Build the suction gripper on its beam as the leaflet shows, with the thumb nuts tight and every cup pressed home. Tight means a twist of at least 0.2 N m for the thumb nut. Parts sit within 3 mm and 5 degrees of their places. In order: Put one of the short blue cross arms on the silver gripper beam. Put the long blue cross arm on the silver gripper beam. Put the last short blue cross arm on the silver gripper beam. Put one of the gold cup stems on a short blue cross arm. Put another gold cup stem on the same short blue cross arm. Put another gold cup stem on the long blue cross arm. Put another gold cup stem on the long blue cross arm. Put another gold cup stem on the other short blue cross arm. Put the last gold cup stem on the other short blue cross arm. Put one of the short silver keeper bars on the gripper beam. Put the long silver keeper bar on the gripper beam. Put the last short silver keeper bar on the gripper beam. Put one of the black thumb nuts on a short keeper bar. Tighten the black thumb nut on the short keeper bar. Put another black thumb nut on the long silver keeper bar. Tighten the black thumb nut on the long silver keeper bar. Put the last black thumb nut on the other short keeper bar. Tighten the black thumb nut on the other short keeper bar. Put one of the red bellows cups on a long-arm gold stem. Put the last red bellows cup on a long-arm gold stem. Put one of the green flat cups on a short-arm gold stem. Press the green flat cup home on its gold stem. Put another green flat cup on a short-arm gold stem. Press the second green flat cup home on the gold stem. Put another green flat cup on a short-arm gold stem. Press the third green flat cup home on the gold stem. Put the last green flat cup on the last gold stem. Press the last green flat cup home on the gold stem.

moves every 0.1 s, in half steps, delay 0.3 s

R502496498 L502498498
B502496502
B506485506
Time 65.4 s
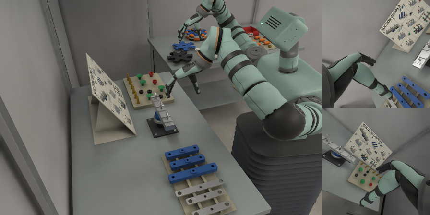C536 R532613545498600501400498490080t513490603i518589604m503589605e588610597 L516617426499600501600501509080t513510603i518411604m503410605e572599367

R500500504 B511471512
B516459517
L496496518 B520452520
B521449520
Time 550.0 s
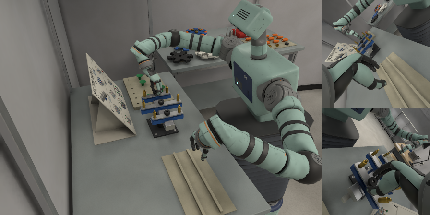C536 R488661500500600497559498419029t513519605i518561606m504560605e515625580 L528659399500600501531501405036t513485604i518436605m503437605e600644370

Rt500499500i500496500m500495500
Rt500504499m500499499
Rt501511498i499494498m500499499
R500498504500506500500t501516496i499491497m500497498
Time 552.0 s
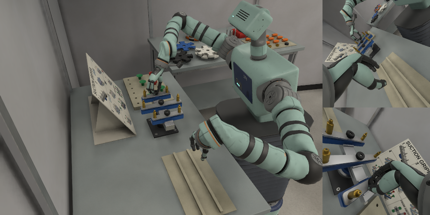C536 R488661503498600500424498435018t512523605i518554606m503554605e524605590 L528659399500600501531501405036t513485604i518436605m503437605e600644370

R502498502500576500500t504515496m501496499
R502498502500574498500
R502498502502574500500
R502496502502574500500
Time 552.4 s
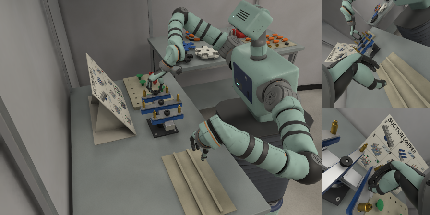C536 R489661504498600501400498494018t512523605i518554606m503554605e524594575 L528659399500600501531501405036t513485604i518436605m503437605e600644370

R502496502500574500500
R502498502500568500500
R502498502500558500500
R502496500500546498500
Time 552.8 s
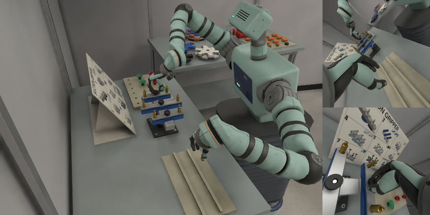C536 R490661505498600502409498541018t513523605i518554606m503553605e527588562 L528659399500600501531501405036t513485604i518436605m503437605e600644370

R502496500500534498500
R504498500500522500500
hold
hold
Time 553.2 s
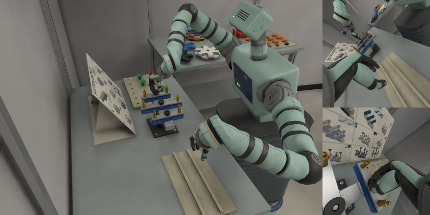C536 R491661504500600502433498574018t512523605i518554606m503554605e530585548 L528659399500600501531501405036t513485604i518436605m503437605e600644370

hold
Rt501507498i500494498m500498499
Rt500499500i500499500m500499500
Ri500501500m500501500
R502496502t500498500i500501500m500501500
Rt500498500i500502500m500502500
R502498502t500497500i500502500m500503500
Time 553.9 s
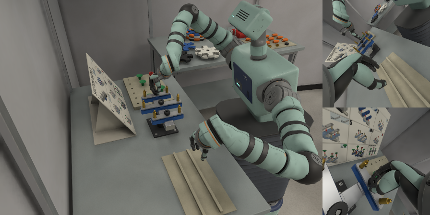C536 R492661504500600503438498578021t512522605i518556606m503555606e531585545 L528658399500600501531501405036t513485604i518436605m503437605e600644370

Rt500494500i499508499m500507499
Rt501496500i499505499
Rm500504500
Rm500501500
Ri500499500
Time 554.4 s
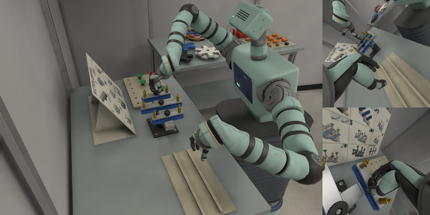C536 R492661504500600503438498578032t512517605i518563606m503562605e531585545 L528659399500600501532501405036t513485604i518436605m503437605e600644370

R502498502
R502500502500494500500
R502498502500482500500
R502498504500466500500
R502498504500450500500
R502498504500436500500
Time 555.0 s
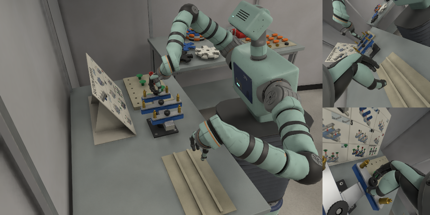C536 R492661504500600503435498576033t513516605i517562605m503563605e531585547 L528659399500600502531501405036t513485604i518436605m503437605e600644370

R502496504500422500500
R502496504498414500500
R502498502498410500500
R500498502500410500500
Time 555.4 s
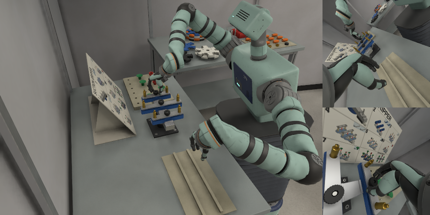C536 R491661504499600503413498549033t513516605i517562605m503563605e528586556 L528659399500600502531501405036t513485604i518436605m503437605e600644370

R500498504500410500500
R502498504498410498500
R502498502498410498500
R502498502498410498500
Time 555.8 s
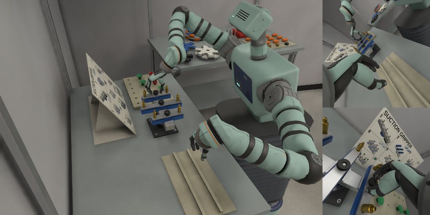C536 R489661504497600502401498484033t513516605i517562605m503563605e524595576 L528658399500600502532501405036t513485604i518436605m503437605e600644370

R500496504498412498500
R498498504498412500500
R500498500498410498500
R502498500500410498500
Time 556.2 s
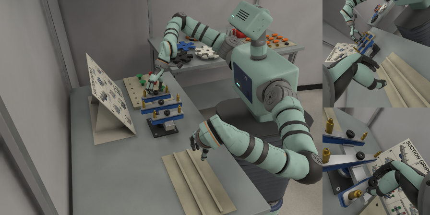C536 R488661503497600501434499425033t513516605i517562605m503563605e523607591 L528658399500600502531501405036t513485604i518436605m503437605e600644370

R502498500498410498500
R502498500498416498500
R502498500500428498500e479522449
R504498500500444498500
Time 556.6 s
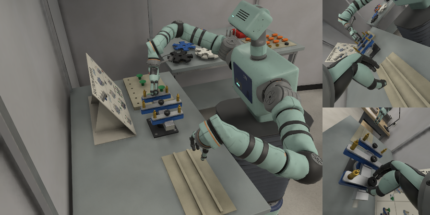C536 R487661501497600499505499400033t513516605i517562605m503563605e519621589 L528659399500600501532501405036t513485604i518436605m503437605e600644370

R504496500500460500500
R502498502500474500500
hold
R502498502502498500500
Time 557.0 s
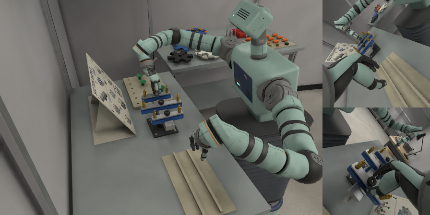C536 R488661500499600497549498413033t513516605i517562605m503563605e516624582 L528658399500600501531501405036t513485604i518436605m503437605e600643370

hold
hold
Rt500505500i500495500m500495500
hold
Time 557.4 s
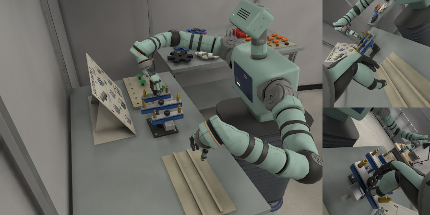C536 R488661500500600498559498419033t513516605i517562605m503563605e515624579 L528659399500600501531501405036t513485604i518436605m503437605e600644370

Rt500505500i500495500m500495500
Rt500505500i500495500m500495500
Rt499500500i500495500m500495500
Rt500499500i500499500m500495500
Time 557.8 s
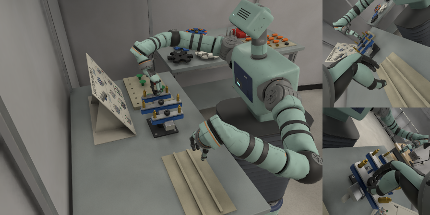C536 R488661500500600498559498419027t513519605i517558605m503559605e515624579 L528659399500600501531501405036t513485604i518436605m503437605e600644370

Rm500495500
Rm500495500
R502498504500506500500t500503499i500497499m500500499
R502498506500516500500t500508499i500494499m500499499
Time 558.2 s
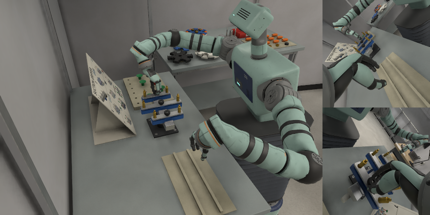C536 R488661499500600498559498419022t513520605i517556606m503553605e515624579 L528659399500600501531501405036t513485604i518436605m503437605e600644370

R502498506498528500500t501512497i500492498m501497498
R500496504498540500500i500492498
R500496504500552500500t502512497i500491497m500495498
R502496504500564500500t502512497i499490497
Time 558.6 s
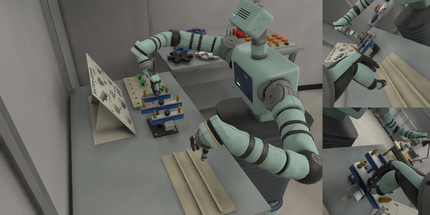C536 R488661500500600498554499416020t513521605i518555606m503552605e515624580 L528659399500600502531501405036t513485604i518436605m503437605e600644370

R502496504500572500500t502513497m500494498e521466535
R502496504498574500500t503513497e523456529
R504496504498574502500e521456519
R504496502500574502500
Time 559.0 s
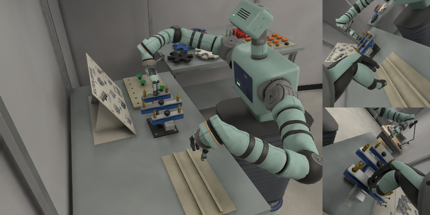C536 R487661501499600498519499402018t512522604i518555605m503552605e518622588 L528659399500600502531501405036t513485604i518436605m503437605e600644370

R504498502500574500500
R504496502498574500500
R504496502498574500500
R504496502500574500500
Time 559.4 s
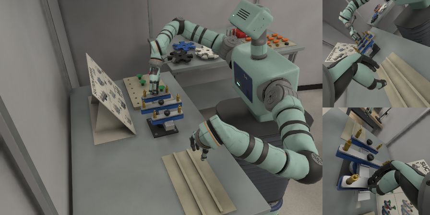C536 R487661502497600499463499407018t512522604i517554605m503552605e523612593 L528659399500600502531501405036t513485604i518436605m503437605e600644370

R504496502500574502500
R504496500500574502500
R504496500500576500500
R504496500502576500500
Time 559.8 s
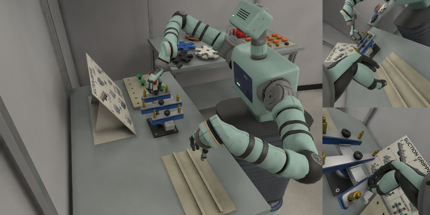C536 R488661504498600500419498441018t512522604i517555605m503552605e524603588 L528659399500600501531501405036t513485604i518436605m503437605e600644370

R504496498502574502500
R504496498500574502500t504513496e514458412
R504496500500574500500
R504496500502574500500
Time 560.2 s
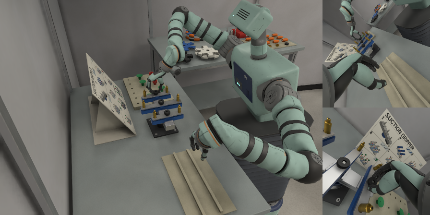C536 R489661505498600501400498500018t512522604i517554605m503552605e525592570 L528658400500600501531501405036t513485604i518436605m503437605e600644370

R504496500502568500500
R502496498500558502500
R502496498500546502500
R502496500500536500500
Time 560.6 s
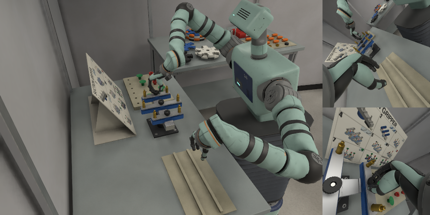C536 R491662505499600502412498547018t512522604i517555605m503552605e528586557 L528658399500600501531501405036t513485604i518436605m503437605e600644370

R502496498500522500500
R502496498500510500500
hold
hold
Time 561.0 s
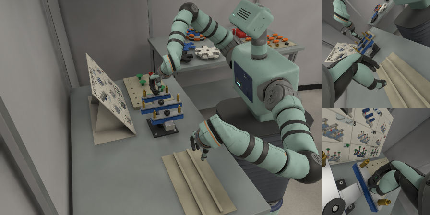C536 R492661504500600502436498577018t513523604i517555606m503552605e531584545 L528658399500600501531501405036t513485604i518436605m503437605e600644370

Rt503509498i500492498m500496498
Rt501503499i500497499m500499499
Rt500499500i500501500m500501500
Rt500499500i500501500m500501500
Rt500498500i500501500m500501500
Rt500497500i500502500m500502500
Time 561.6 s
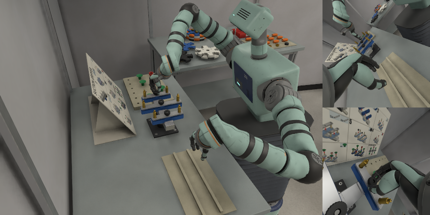C536 R492661504500600503438498578020t512522604i518556606m503553605e531584545 L528658399500600501531501405036t513485604i518436605m503437605e600644370

Rt500494500i500505499m500507499
Rt500496500i500505499m501508499
Ri500503500m501506500
Rm501502500
hold
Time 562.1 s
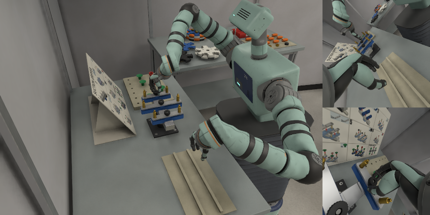C536 R492661504500600502438498578029t512518604i518561605m503559605e532584545 L528659399500600501532501405036t513485604i518436605m503437605e600644370

Rm500499500
R500498504500498500500
R500498504500488500500
R502496502500474500500
R502496502500458500500
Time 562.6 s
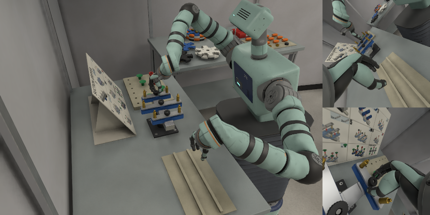C536 R492661504500600503438498578033t512517604i518563606m504562605e531584545 L528659399500600501531501405036t513485604i518436605m503437605e600644370

R502498504500444500500
R502498504500428500500
R502498502498416500500
R502498502498412500500
